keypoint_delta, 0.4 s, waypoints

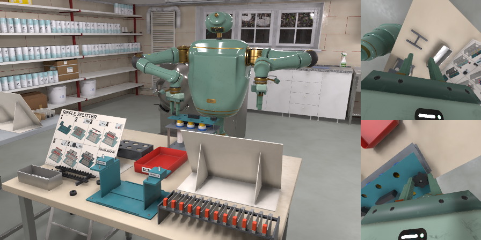R -28 455 1771, 0 100 0, -71 0 71, 36. L 414 364 1562, 0 100 0, -11 0 -99, 40. Base. Camera 663, 0 27 96, 100 -1 0

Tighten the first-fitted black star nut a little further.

R502500500473501524525501476 L500500500 B500500500
